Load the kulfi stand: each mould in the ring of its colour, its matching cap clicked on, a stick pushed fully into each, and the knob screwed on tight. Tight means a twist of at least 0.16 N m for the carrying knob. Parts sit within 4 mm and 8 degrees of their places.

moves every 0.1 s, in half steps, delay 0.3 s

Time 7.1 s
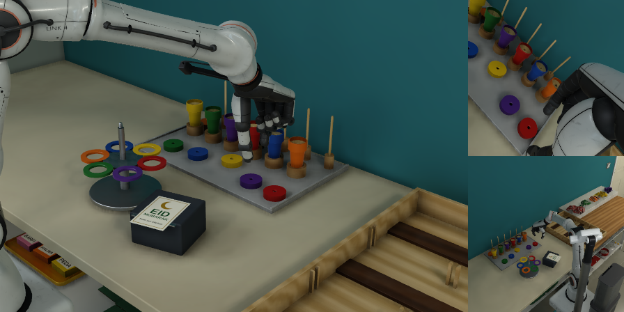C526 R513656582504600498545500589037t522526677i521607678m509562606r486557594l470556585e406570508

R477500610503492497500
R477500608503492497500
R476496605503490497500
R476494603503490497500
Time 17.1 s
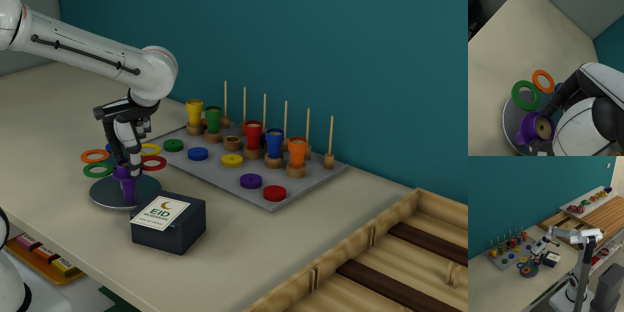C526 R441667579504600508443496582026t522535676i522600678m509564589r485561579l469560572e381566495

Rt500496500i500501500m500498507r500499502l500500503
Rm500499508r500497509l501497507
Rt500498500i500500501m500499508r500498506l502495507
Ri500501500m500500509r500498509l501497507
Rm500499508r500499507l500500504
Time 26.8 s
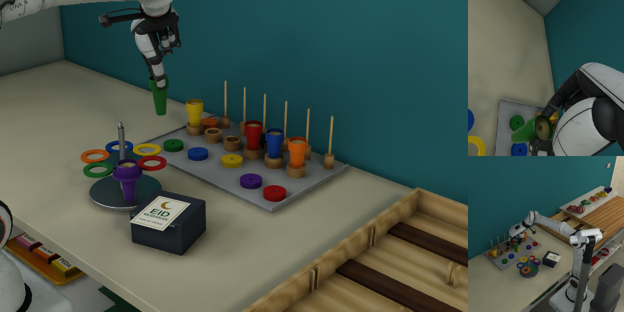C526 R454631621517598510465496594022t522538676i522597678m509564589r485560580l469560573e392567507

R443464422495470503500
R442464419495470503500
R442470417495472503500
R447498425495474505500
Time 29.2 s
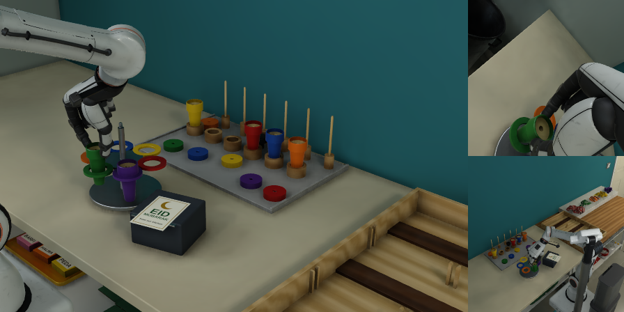C526 R424659583508599515426496567021t521538676i522597678m509564589r486561579l469560572e372567487

R500508498
hold
R500498500
hold
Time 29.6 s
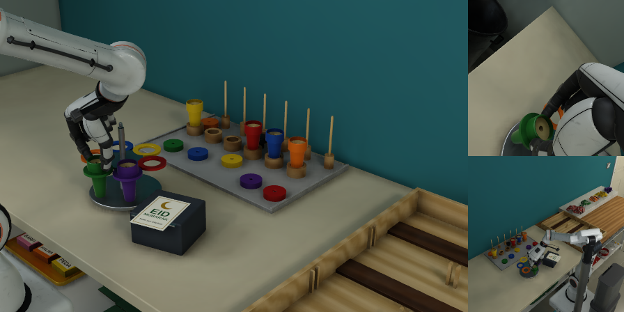C526 R424666583508598515426496567021t521538676i522597678m509564589r486561579l469560572e374567489

hold
hold
hold
R502500500
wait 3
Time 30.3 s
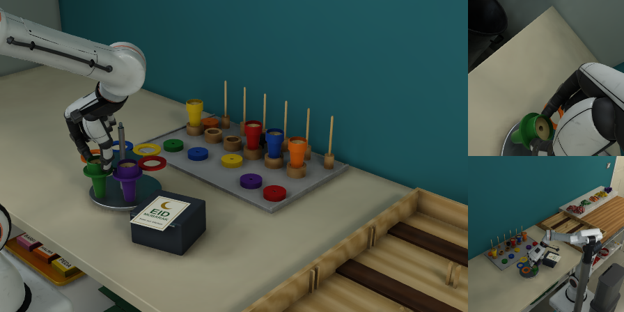C526 R424666583508598515426496567021t521538676i522597678m509564589r486561579l469560572e374567489

Rt501507499i501492499
Rt500499500i500499500
Ri500501500
Rt500499500i500502500
Rt500499500i500502500
Rt500498500i500503500
Rt500496500i500503500
Rt500496500i500502500m500500501r500500501l500500501
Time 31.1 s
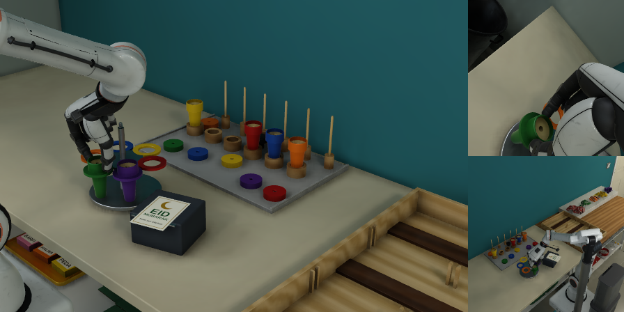C526 R424666583508598516426496567025t521536676i522600678m509564589r486561579l469560572e374567489

Rt500496500i500501500m500499507r500499502l500500504
Ri500501500m500497510r500497509l501497507
Rm500498511r500498506l502496508
Rm499500509r500496506l501497506
Rt501499501m499501506r500498505l500500502
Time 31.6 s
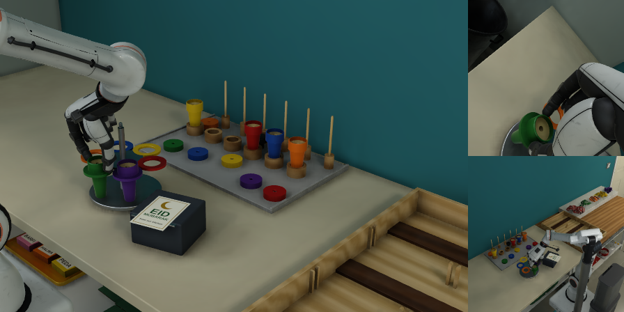C526 R424666583508598515426496567030t521531676i522603678m509563593r486560581l468560575e374567489

Rl500500503
Rm500500502r500500503
R500494500r500501502
R500482498r500501502l501499501
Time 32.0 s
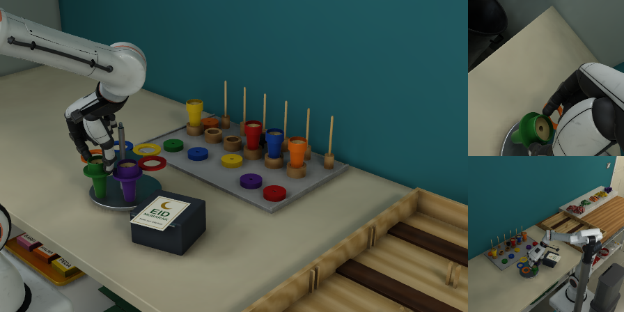C526 R424666583508598515426496567031t521530676i522604678m509562603r486556589l469556582e375567489

R500462498r500501502
R500442500
R504424507500502500500
R516408517500506500500
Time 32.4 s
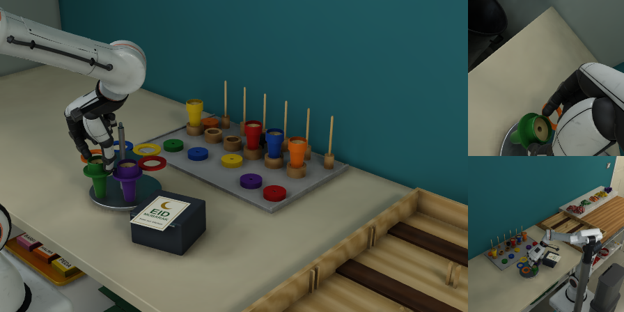C526 R424664583508598516426496567032t521529677i522604678m509561605r486557593l469556584e374567488

R538416530500514500500
R565446545498522501500
R585478556498528501500
R590504560500532500500
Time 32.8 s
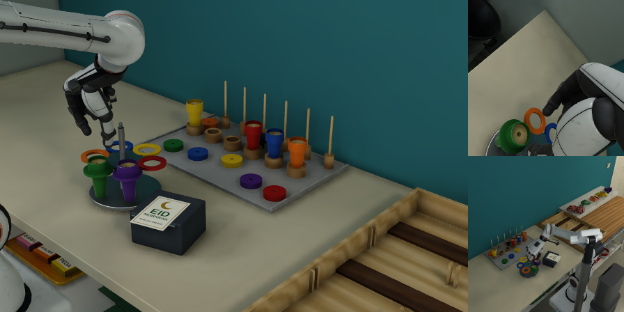C526 R425648585509598516428496569032t522529677i522604678m509561605r486557594l470555584e371568486

R588516559502532499500
R590520560503532497500
R591518558503532497500
R589516557503532497500
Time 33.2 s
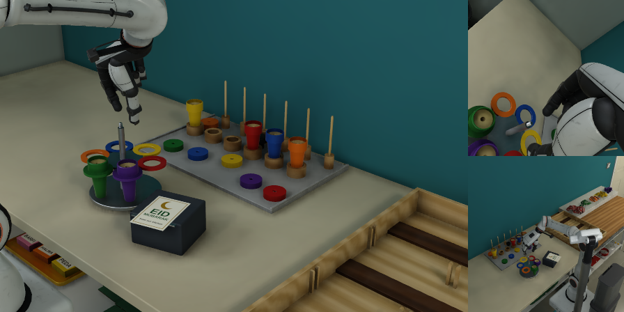C526 R444642598511599511445496584032t522529677i522604678m509561605r486557594l470555584e384566497

R587514555501532494500
R587514555501534494500
R587516555503532497500
R586518559503532497500
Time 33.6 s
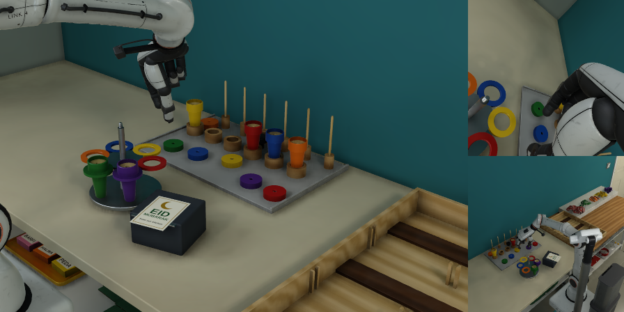C526 R464645610513599508467497594032t522529677i522604678m509561605r486557594l470555584e396568508

R588518561503532495500
R590516560503532495500
R595516557503532495500
R595516555503532495500
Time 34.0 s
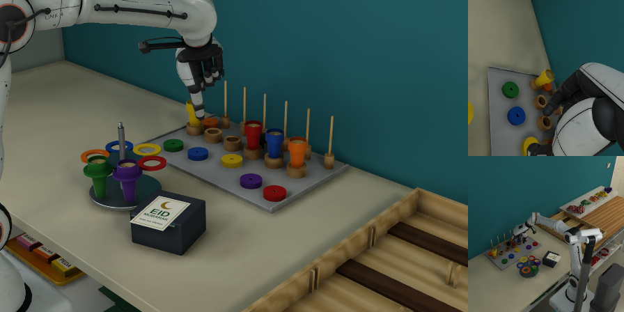C526 R481649621514599504487498599032t522529677i522604678m509561605r486557594l470555584e405571516

R586518553503530495500
R571522547501526496500
R549526535501518496500
R525526517
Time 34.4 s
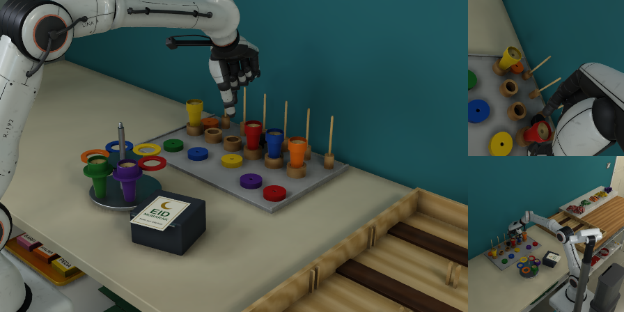C526 R502652634516599500512498599032t522529677i522604678m509561605r486557594l470555584e417578528

R507520504503502495500
hold
hold
hold
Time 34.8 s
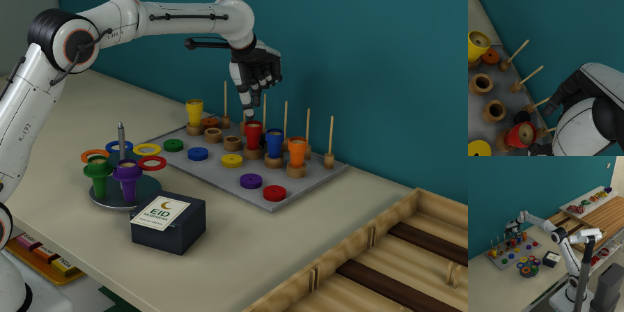C526 R513657641516599497525499597032t522529677i522604678m509561605r486557594l470555584e424586536

hold
hold
hold
R499498498
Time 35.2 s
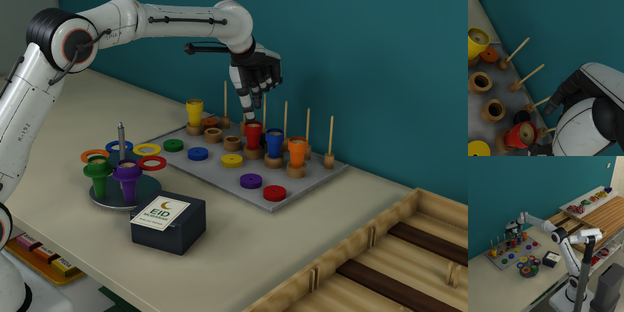C526 R513659641517598498525497597032t522529677i522604678m509561605r486557594l470555584e424585536

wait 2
R497506495t500498500i500502500
R497518495500502500500t500496500i500503500
R499534498
R500544500
R500538498
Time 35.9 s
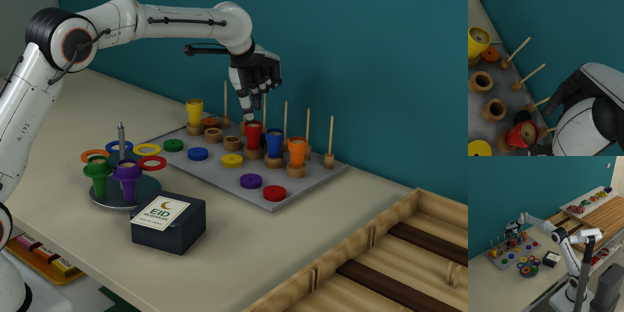C526 R513660641518598498525497597033t521529677i522605678m509561605r486557594l470555584e423585536

R499524498
R497510497
hold
hold
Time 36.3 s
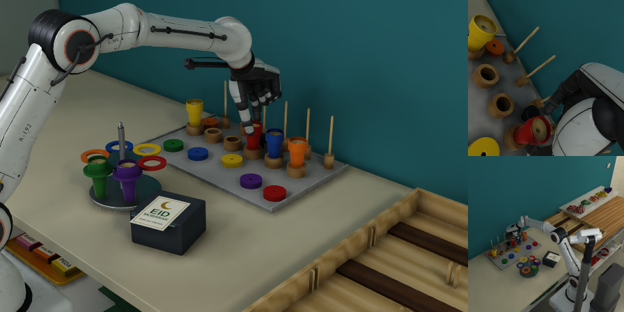C526 R513668641517598498526497597037t521526677i522607678m509561605r486557594l470555584e424586536

hold
Rt500505500i500497500
Rt500510500i500491500
Rt500503500i500496500
Rt500506499i500495499m500500499r500500499
Rt500502500i499498500m500501500r500500501
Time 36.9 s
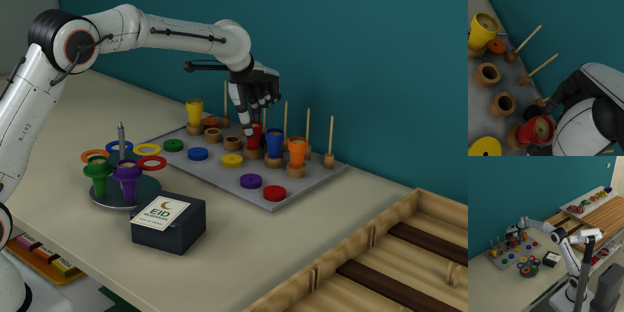C526 R513669641518598498526497597034t521528677i522605678m509561605r486557594l470555584e424586537

Rt500505500i499496500r500500501
Rt500504500i499497500m500500501r500500501
Rt500501500i500498500
Rt500507498i501492498m500500498r500500498l500501499
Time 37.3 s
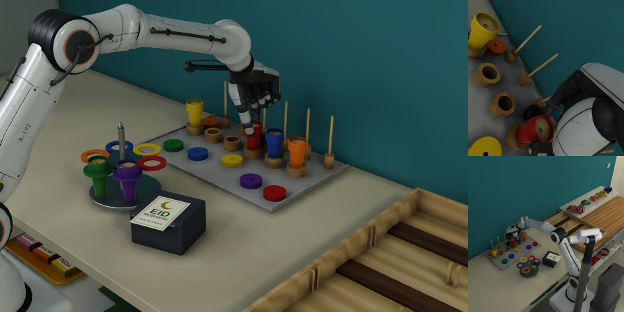C526 R513669641518598498526497597025t521534677i522600678m509562605r486557594l470555584e424586537

Rt501513497i502486497m500499495r500500496l501501496
R500496498t501517496i502483496r500500496
R500488498m500500495r500500496l501501496
R500478500t501517496i502484496m500500495r500500496l501501497
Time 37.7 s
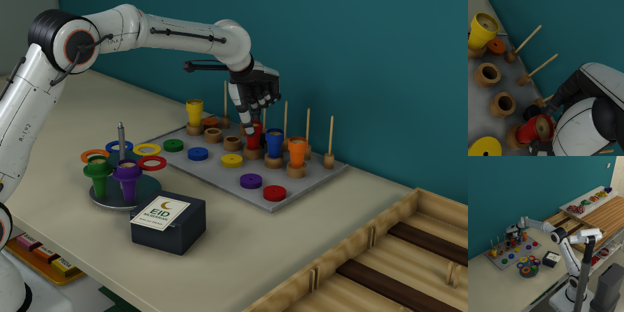C526 R513669641517598498526497597023t521536677i521598678m509562605r486557594l470555584e424586537

R500464500r500500496l501501497
R498456500m500500496r500501496l500501497
R497460497m500500496r500501496l500501497
R497472497
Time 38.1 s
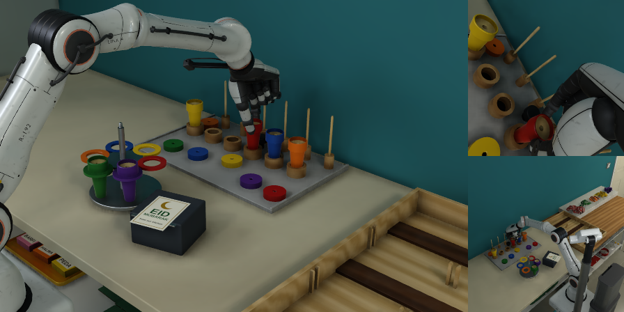C526 R513667641517598498526497597021t522537676i522597678m509561598r486557589l470557579e424586536

R500486498m500501496r499501496l500501497
hold
hold
Rm500502498r500502498l500501498
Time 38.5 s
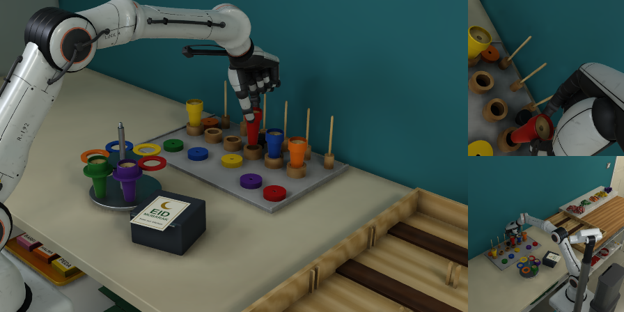C526 R513660641518598498526497597021t522537676i522597678m509561593r486558584l470558576e423585536

R499496498
R497488497
R489478493500498500500r499502499
R471472476500492500500
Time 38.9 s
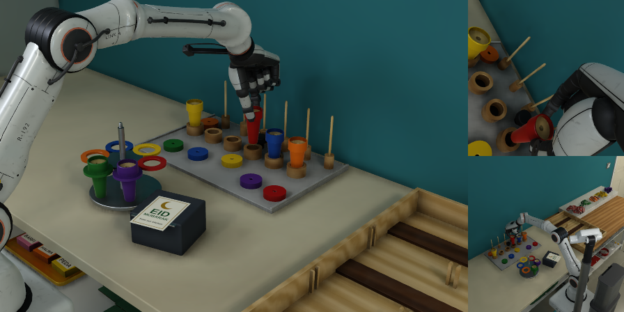C526 R513659641517598498526497597022t522537676i522597678m509563590r486559580l469560573e423585536

R449474456500488500500
R433474440500484500500
R423476431500480502500
R422476427499480504500
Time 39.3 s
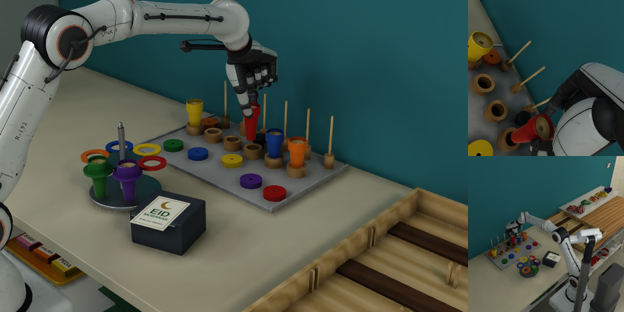C526 R509655638518598499522497598022t522537676i522597678m509564589r485561579l469560572e418580530

R423476427499480504500
R422476427497480503500
R423478429497480503500
R419476430497480503500
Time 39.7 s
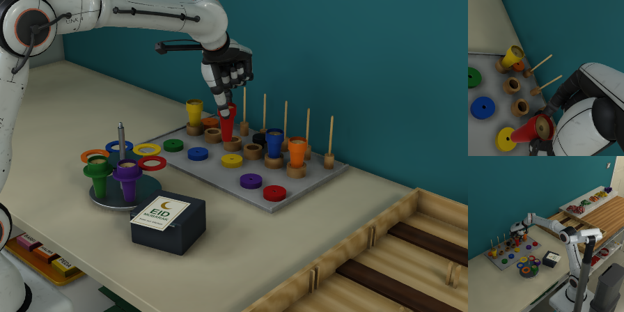C526 R492650624518598502508496600022t522537676i522597678m509564589r485561579l469560572e405571516

R417472430497480503500
R415470429497480503500
R418474432497480503500
R426478440497482505500
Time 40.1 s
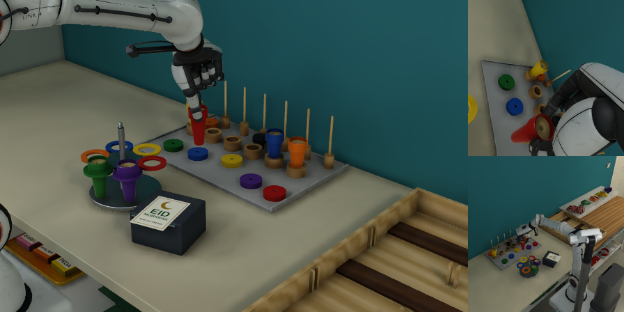C526 R477646611518598505495496600022t522537676i522597678m509564589r485561579l469560572e394567506

R440484450495484505500
R465500468495490503500
R485514484497496503500
R497512495
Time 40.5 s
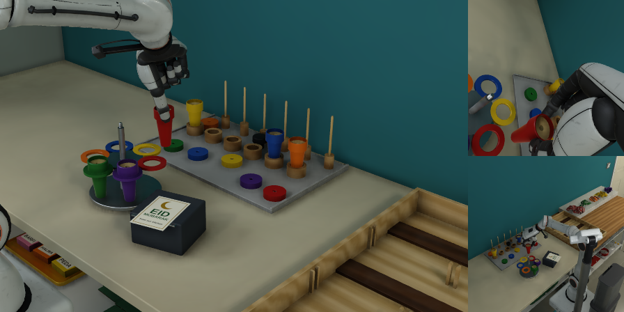C526 R459641597517598508480496598022t522537676i522597678m509564589r485561579l469560572e379566493

hold
hold
R499508498
R497520495
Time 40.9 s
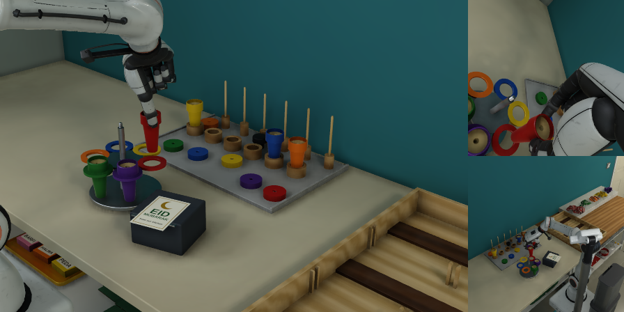C526 R454642592516598507476497597022t522537676i522597678m509564589r485561579l469560572e376567491

R497538495502500500500
R497552495
R497564495
R499566496
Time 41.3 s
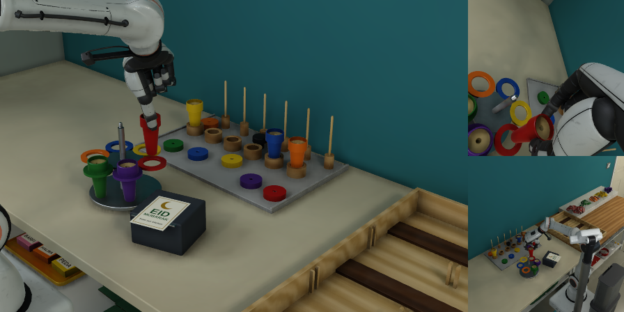C526 R454645592516599507476497597022t522537676i522597678m509564589r485561579l469560572e376567491

R501558496
R499548498
R498534500
R499524498
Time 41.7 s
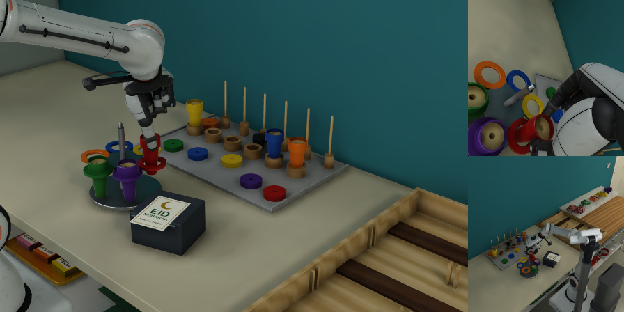C526 R453659591515599507476497597022t522537676i522597678m509564589r485561579l469560572e379566493

R500510498
hold
hold
Rt501509498i501492498
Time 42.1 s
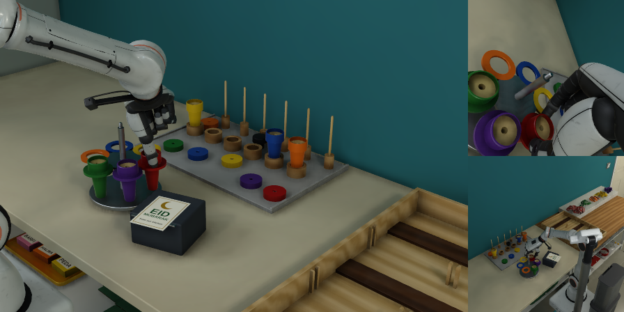C526 R453666591515599507476497597022t522537676i522597678m509564589r485561579l469560572e380566494

Rt501500500i500499500
Rt500499500i500501500
Rt500498500i500501500
Rt500498500i500502500
Rt500497500i500502500
Rt500496500i500504500
Rt500496500i500503500m500499504r500499502l500499502
Rt500497500m500499508r500500505l501496504
Rm500499508r500499507l500498506
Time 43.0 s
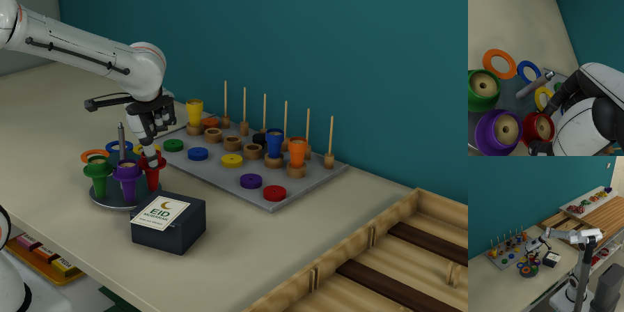C526 R453667591516599507476497597028t521533676i522600678m509564589r485561579l469560572e380566494

Rm500500509r501495507l501498508
Rt500499500m500499508r501496506l501499507
Ri500501500m500499507r500498506l501499505
Rm500500503r500501505l501499503
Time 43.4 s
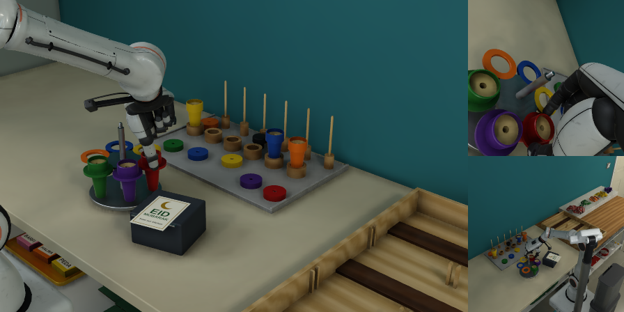C526 R453667591516599507476497597032t521530676i522603678m509563597r485560585l469557577e380566494

Rm500500502r500500503
R500494498r500500502l501500501
R500486498
R501468504
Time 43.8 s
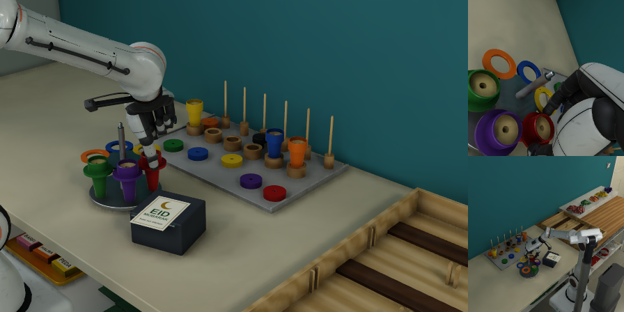C526 R453667591516599507476497597032t521530676i522604678m509562604r486557593l470555584e380566494

R504450516500504500500
R511446538501510502500
R516458566500516506500
R519474587500522506500
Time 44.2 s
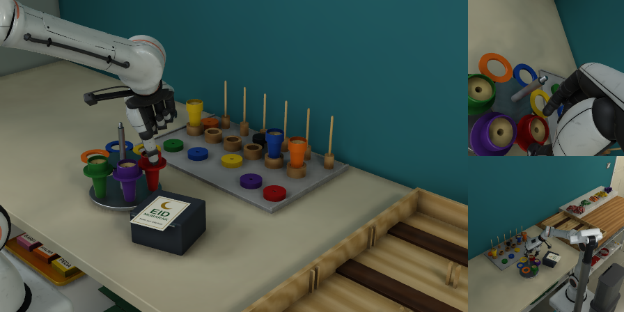C526 R453662592516598507476496597032t521529676i522604678m509562605r486557594l470556584e380566494

R517486597501524504500
R516496599503524505500
R519500598503526503500
R525502599503526503500
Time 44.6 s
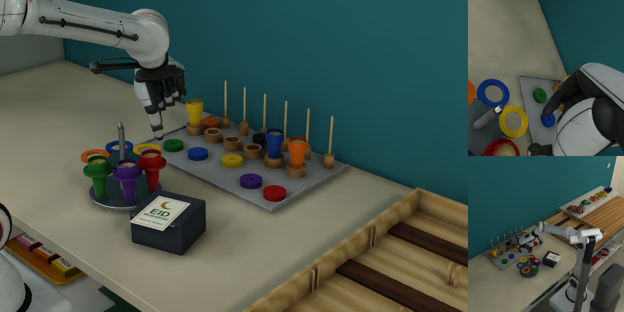C526 R457654610512599504492497600032t521529676i522604678m509562605r486557594l470556584e387566501

R526498601505526503500
R528498600505526503500
R527500598505526503500
R523500597505524503500
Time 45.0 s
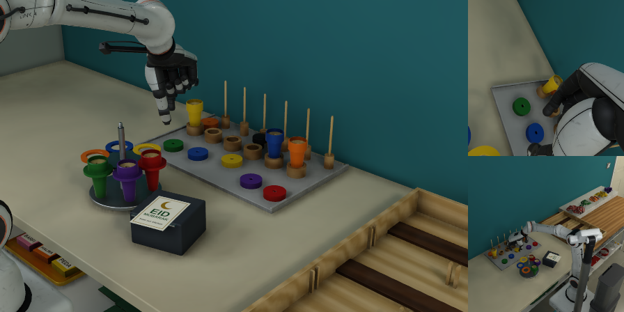C526 R462654629508600502510497599032t521529676i522604678m509562605r486557594l470556584e395568511

R522498600503524503500
R522496600503526503500
R522500600505526503500
R522504592505524503500
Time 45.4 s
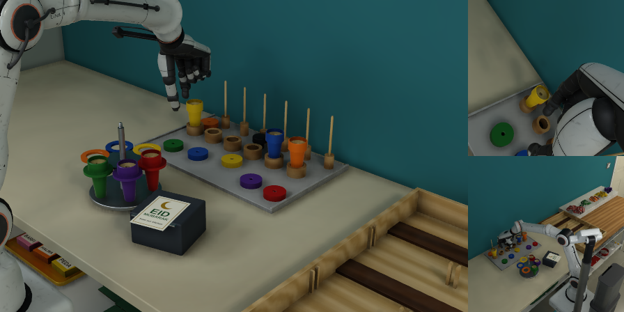C526 R468654654504600501531498595032t521529676i522604678m509562605r486557594l470556584e405576532

R520510575504520501500
R514512551502512499500
R509516523502506499500
R505514505
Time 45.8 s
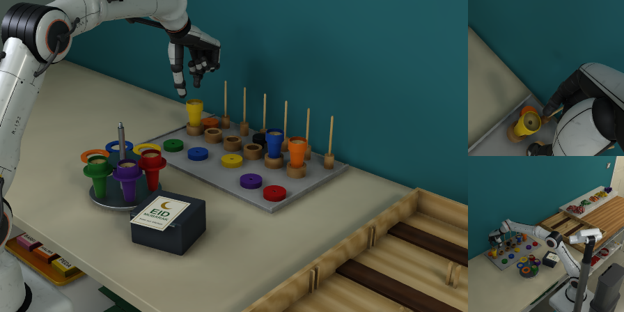C526 R473656674500600501548499588032t521529676i522604678m509562605r486557594l470556584e411588549

hold
hold
hold
hold
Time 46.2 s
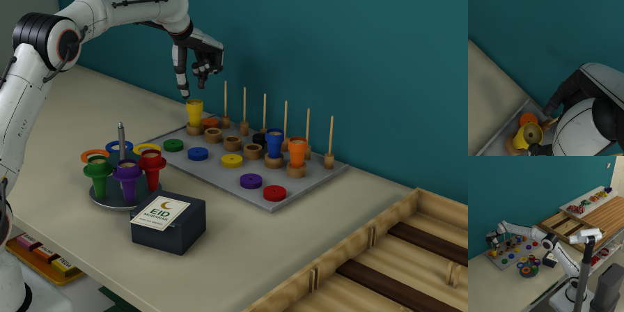C526 R474659677500600502550498586032t521529676i522604678m509562605r486557594l470556584e412591552

R500508498t500496500i500503500
R503518497
R503534497
R503544497
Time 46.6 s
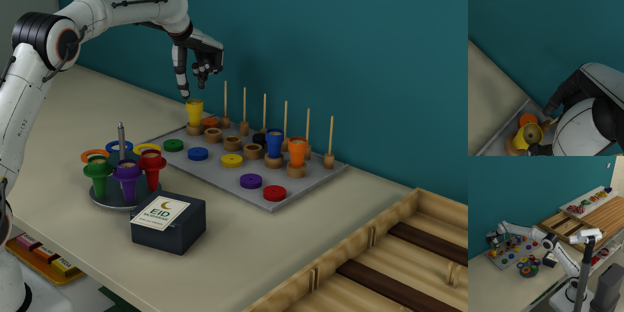C526 R474659677501600502550498587032t521529676i522604678m509562605r486557594l470556584e412591552

R501540496
R499524496
R499508496
hold
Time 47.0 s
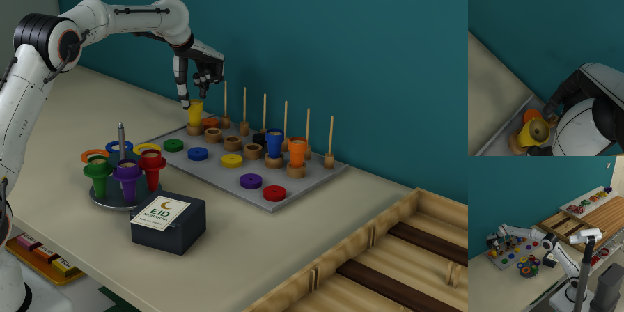C526 R474667677500600502550498587037t521526676i522607678m509562605r486557594l470556584e413592553

hold
R500496498
Rt501503500i500498500
Rt501509500i500492500
Rt500512500i500489500
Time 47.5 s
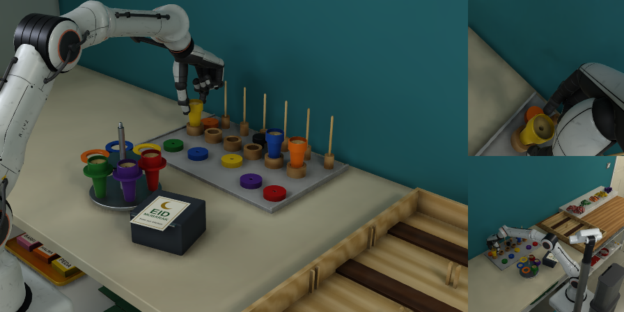C526 R474669677501600502550498587038t521526676i522607678m509562605r486557594l470556584e413592553

Rt500501500i500499500
Rt500504499i500496499m500500499r500500499l500500499
Rt501510498i501490498m500500496r500500496l500500497
Rt501518496i502482496m500499495l501500496
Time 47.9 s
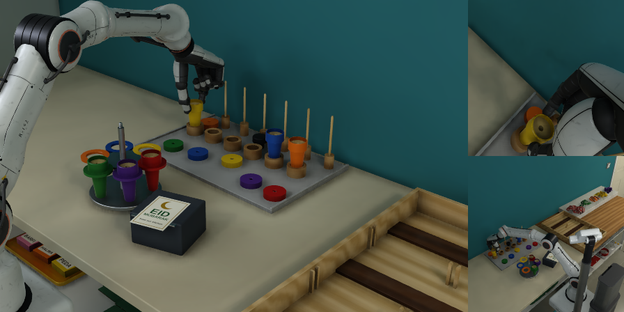C526 R474669677501600502550498587027t522533676i522600678m509562605r486557594l470556584e413592553

Rt501516497m500500495r500500496l501501496
Rt501516497m500500495r500500496l501501496
R500488498m500500496r500500496
R500476498m500500496r500501496l500501497
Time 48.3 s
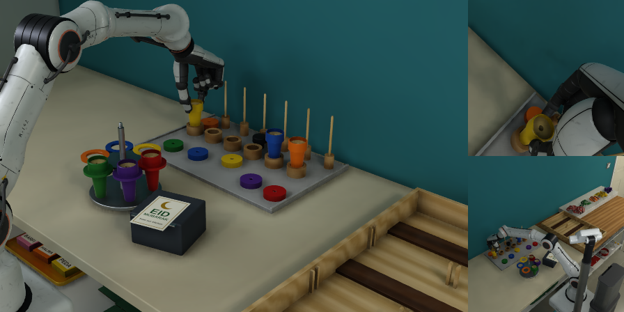C526 R474669677501600502550498587022t522536676i522597677m509562602r486557591l470556582e413592553

R499462498m500500496r500501496l500501497
R499454498
R499458496m500500496r499501496l500501497
R501472494
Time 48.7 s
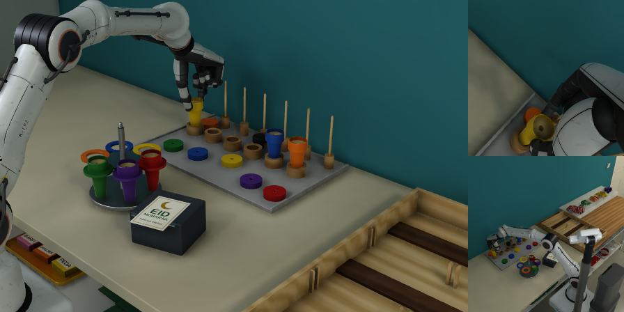C526 R474667677501600502550498587022t521537676i522597677m509562596r486557586l470557577e413592552

R501486496m500501497r499501497l500501498
Rm500502498r500502498l500501498
hold
hold
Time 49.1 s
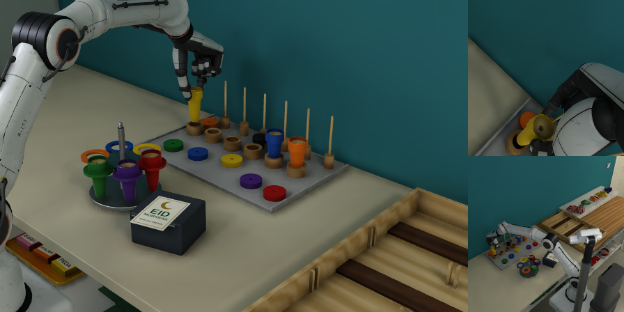C526 R474660677501600503550497586022t521537676i522597677m509562592r486558581l469558574e412591552

R500486494t502515497m500501499r499502499
R497476487
R488472464500496498500
R483476438500494500500
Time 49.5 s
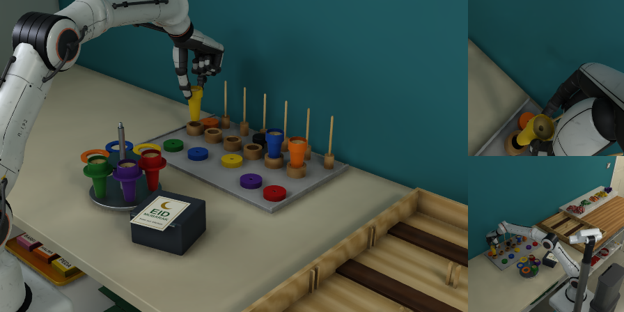C526 R474659677501600502550498587023t521537676i522597677m509564590r486560580l469559572e412591552

R477472420502492500500
R473470411500490500500
R470470408498490501500
R468468405498490501500
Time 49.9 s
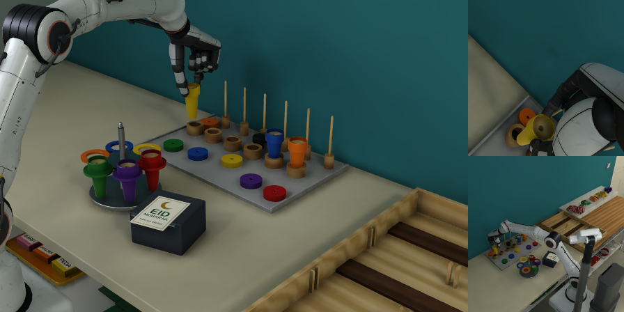C526 R472655670501600503548497588023t521537676i522597677m509564589r485561579l469560572e409584545

R467470403498490501500
R463472400498490501500
R463478400497490503500t503516496
R466480399497490503500
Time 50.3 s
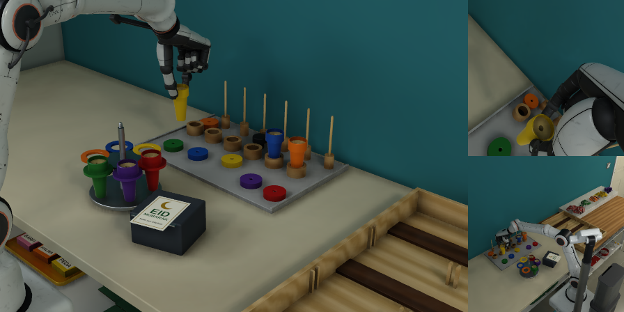C526 R466649651502600504541496591023t521537676i522597677m509564589r485561579l469560572e401573527

R464480396497490503500
R464476398498492501500
R467478409496492501500
R473486427495492503500
